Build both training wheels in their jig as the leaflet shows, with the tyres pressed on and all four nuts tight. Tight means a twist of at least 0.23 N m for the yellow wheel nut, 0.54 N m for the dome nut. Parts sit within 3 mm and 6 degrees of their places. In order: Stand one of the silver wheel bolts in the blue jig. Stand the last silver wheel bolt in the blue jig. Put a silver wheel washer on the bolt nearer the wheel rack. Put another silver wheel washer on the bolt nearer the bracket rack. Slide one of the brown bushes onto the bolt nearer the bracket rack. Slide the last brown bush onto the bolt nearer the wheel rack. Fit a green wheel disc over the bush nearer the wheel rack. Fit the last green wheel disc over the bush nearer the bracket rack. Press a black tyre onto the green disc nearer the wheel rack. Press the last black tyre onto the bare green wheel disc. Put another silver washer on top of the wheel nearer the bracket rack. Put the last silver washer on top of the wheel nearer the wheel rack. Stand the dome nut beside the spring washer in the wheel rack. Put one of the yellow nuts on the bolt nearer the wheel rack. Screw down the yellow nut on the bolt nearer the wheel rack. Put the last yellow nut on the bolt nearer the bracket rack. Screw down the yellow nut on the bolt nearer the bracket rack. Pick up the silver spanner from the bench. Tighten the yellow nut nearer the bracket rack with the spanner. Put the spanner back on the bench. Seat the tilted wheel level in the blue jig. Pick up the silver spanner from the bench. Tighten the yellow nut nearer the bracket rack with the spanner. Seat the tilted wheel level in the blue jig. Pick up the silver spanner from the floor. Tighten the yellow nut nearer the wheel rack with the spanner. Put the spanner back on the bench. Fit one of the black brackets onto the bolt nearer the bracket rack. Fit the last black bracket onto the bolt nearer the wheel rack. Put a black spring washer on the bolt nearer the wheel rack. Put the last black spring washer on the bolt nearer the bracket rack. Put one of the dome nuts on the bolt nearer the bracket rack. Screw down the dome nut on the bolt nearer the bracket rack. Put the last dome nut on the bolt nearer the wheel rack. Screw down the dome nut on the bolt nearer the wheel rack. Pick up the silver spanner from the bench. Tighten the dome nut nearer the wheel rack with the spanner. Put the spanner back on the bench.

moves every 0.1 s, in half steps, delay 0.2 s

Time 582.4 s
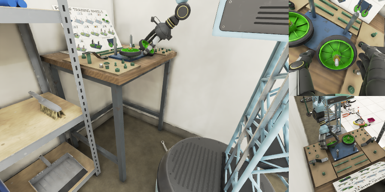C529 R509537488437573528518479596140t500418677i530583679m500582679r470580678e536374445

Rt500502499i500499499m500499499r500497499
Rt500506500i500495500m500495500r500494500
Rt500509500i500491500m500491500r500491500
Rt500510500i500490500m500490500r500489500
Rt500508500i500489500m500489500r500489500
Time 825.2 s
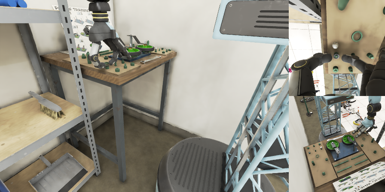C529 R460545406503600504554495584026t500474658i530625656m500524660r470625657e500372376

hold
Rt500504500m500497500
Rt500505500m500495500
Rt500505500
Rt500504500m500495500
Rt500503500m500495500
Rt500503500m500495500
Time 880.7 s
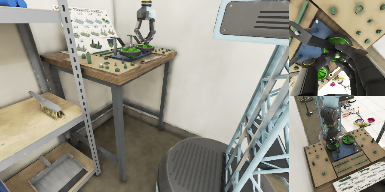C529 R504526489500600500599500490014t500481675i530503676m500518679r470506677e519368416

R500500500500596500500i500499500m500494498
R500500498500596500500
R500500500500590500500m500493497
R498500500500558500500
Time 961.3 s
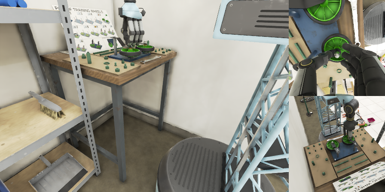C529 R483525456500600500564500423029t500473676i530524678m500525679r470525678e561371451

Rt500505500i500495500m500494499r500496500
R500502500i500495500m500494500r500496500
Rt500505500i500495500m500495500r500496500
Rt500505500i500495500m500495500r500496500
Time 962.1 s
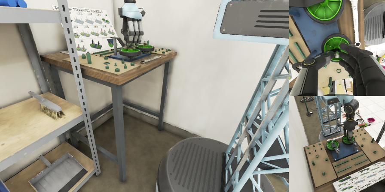C529 R483525455499600500564500423014t500481676i530515678m500518679r470517678e561371451

R500502500i500494500r500496500
Ri500494500r500495501
R500502500r500495500
R500502500r500495500
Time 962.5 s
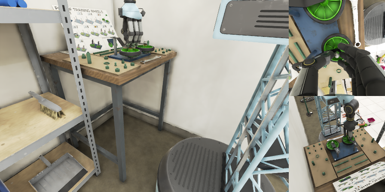C529 R483525455499600500564500423016t500480676i530509678m500519678r470513678e561371451

Rt500502499r500499499
R498502500500512500500t500505498i500498499m500498499r500499499
R498500500500550500500t500507498m500497499r500499499
R500500500500584500500t500506498
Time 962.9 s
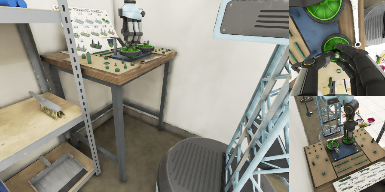C529 R483526455499600500562500421015t500480676i530506678m500519678r470509678e561371451

R500500498500602500500i500498499m500496499
R500500498500604500500m500495499
R500500500500604500500
R500500500500604500500
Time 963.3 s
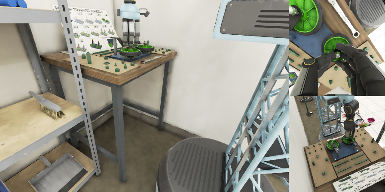C529 R482526455499600500502500400014t500482675i530504677m500519678r470508677e554366443

R500500500500604500500m500494498
R500500500500604500500
R500500500500604500500
R500500500500604500500
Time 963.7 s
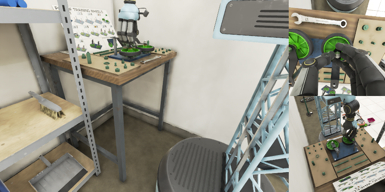C529 R482526456499600501434500425013t500482675i530504677m500519678r470508677e547363434

R500500500500604500500
R500500500500604500500
R500500500498604498500
R500500500500604500500
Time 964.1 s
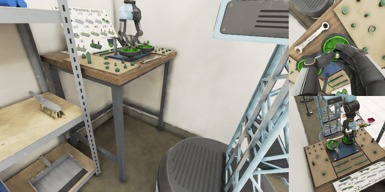C529 R482526456500600501401500489013t500482675i530504677m500519678r470508677e540360426

R500500502500604500500
R500498500500604500500
R500500500500604500500e474500468
R500500500500604500500
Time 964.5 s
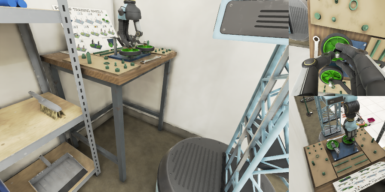C529 R483526456500600500419500559013t500482675i530504677m500519678r470508677e534360419

R502500500500604498500
R500500502500604498500
R500500500500604500500
R500498500502604500500
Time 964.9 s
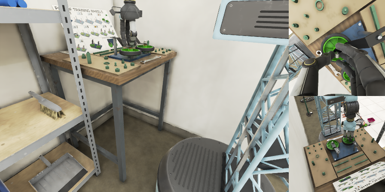C529 R483526456501600500481501598013t500482675i530504677m500519678r470508677e528360412

R502500500500604500500
R500500500500592500500
R500500500500554500500
hold
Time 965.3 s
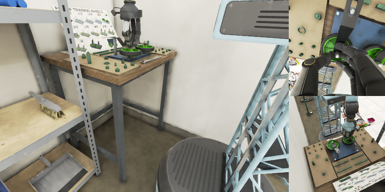C529 R483526456500600499550501587013t500482675i530504677m500519678r470508677e522361405

Rt500503499m500494498
hold
R500500500500502498500
R500500500500530498500
R500500500500568500500
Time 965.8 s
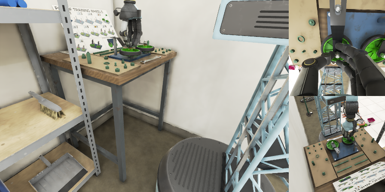C529 R483526456500600499556500583013t500482675i530504677m500519678r470508677e521361404

R500500498500596500500
R502500500500604500500
R500500500500604500500
R500498500502604500500
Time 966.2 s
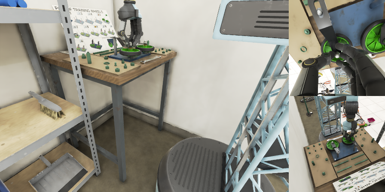C529 R483526455500600499589500546013t500482675i530504677m500519678r470508677e516363398

R500500500500604498500
R500500500500604498500
R500500500500604500500
R500500498500602500500e469518461
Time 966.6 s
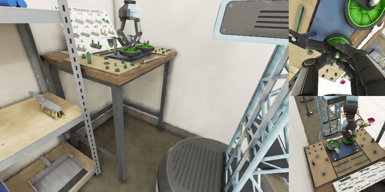C529 R483526455500600499597500474014t500482675i530504677m500519678r470508677e509366389

R500500500500574500500
R500500500500536498500
hold
hold
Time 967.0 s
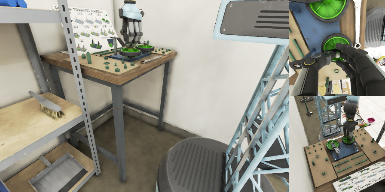C529 R482526455499600500565500424013t500482675i530504677m500519678r470508677e504369383

Rt500503500
Rt500501500m500497499
R500498500t500500499m500501500
Rt500500499i500501500r500501500
Rt500499500m500501500
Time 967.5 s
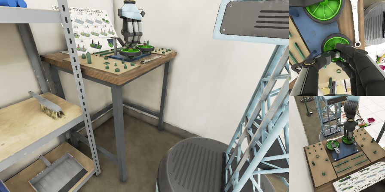C529 R482526455500600500564500423016t500481675i530504677m500520678r470509677e504369383

Ri500502500m500501500r500502500
R502500500t500497500i500503500m500502500r500503500
Rt500493500i500508500m500506500r500508500
Rt500489500i500514501m500508500r500514501
Rt500492500i500516501m500506500
Rt500496500i500513501m500502500
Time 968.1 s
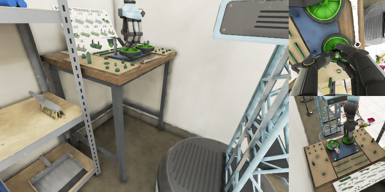C529 R483526455500600500564500423023t500477676i530509677m500524678r470513677e504369383

Rt500501500m500499500r500504500
Rm500498500
R500498500m500497500
hold
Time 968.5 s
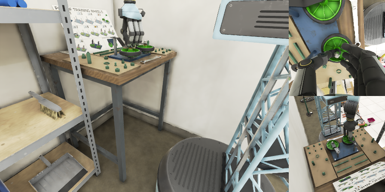C529 R483526455500600500564500423031t500472676i530524678m500527678r470524678e504369383

R498498500
R498498500
R500498500
R500498500500498500500
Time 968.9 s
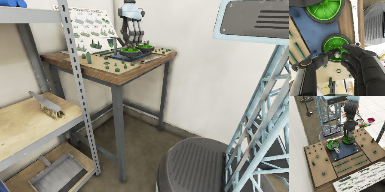C529 R482526455500600500564500423028t500473676i530524678m500525678r470524678e504369383

R500498500500470500500
R500498500500430500500
R502498502500402502500
R502500500500392502500
